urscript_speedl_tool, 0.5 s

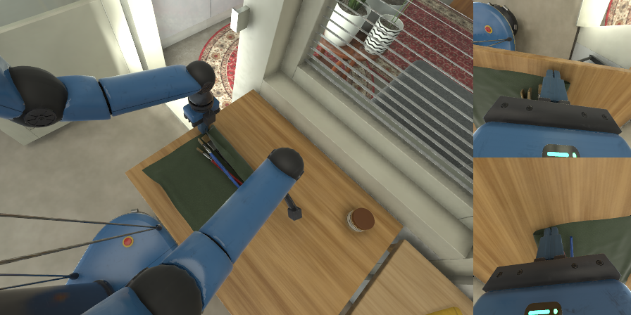R 138 656 196, -1 100 0, -76 0 -65, 2. L -46 663 422, 0 100 -1, 76 0 65, 2. Base. Camera 679, 9 90 43, 100 -9 0

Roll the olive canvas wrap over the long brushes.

speedl(in_tool([0.001, -0.005, -0.016, 0.00, 0.00, 0.00]), a=5) # right
rq_move(255) # right
speedl(in_tool([-0.001, 0.003, -0.022, 0.00, 0.00, 0.00]), a=5) # left
rq_move(255) # left
set_base([0.000, 0.000, 0.000])
